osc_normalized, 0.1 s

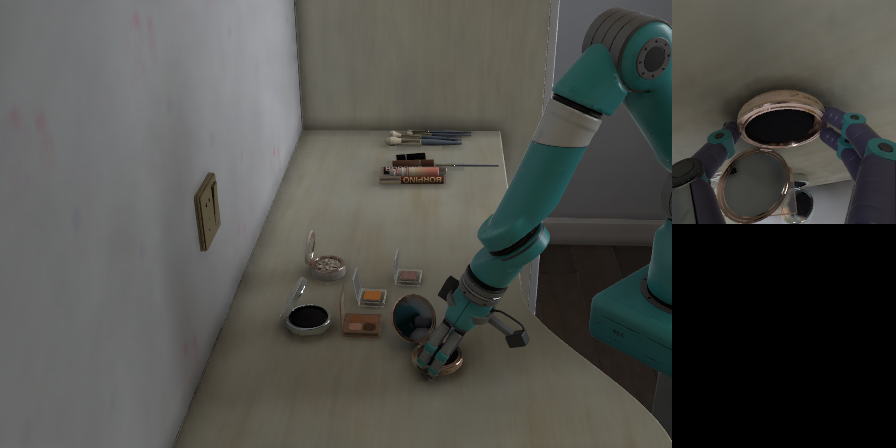R 419 -165 19, 19 -37 -91, 94 35 5, 62, tips 0 -41 122, 10 37 123, -10 36 123. Camera 1127 541 750, -53 -71 -46, -78 62 -4

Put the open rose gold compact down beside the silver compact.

[0.001, 0.000, 0.089, 0.000, 0.000, 0.000, 0.14, 0.000, 0.000, 0.000, 0.000, -0.006, -0.003, 0.000, 0.000, 0.000]
